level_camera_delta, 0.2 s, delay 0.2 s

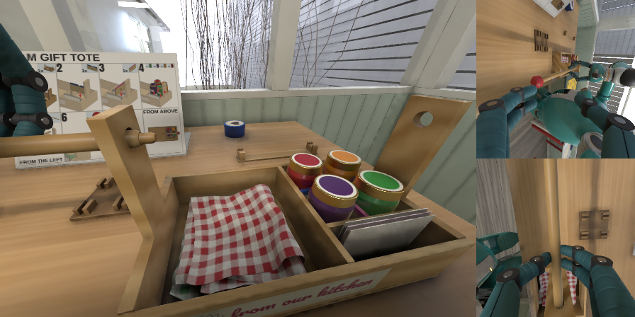R -192 49 111, -5 100 0, -18 -1 98, 9, tips 0 -13 145, 12 13 146, -12 13 146. L -497 -35 59, 85 50 14, 50 -86 8, 57, tips 0 38 146, 12 -36 147, -12 -36 146. Base. Head -10 30. Camera 229, 0 50 87, 100 0 0

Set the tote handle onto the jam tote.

R510499501500500500491t500526486i500474486m500476488 L500500500500500500501t500500500i500501500m500500500 B500500500 E500500
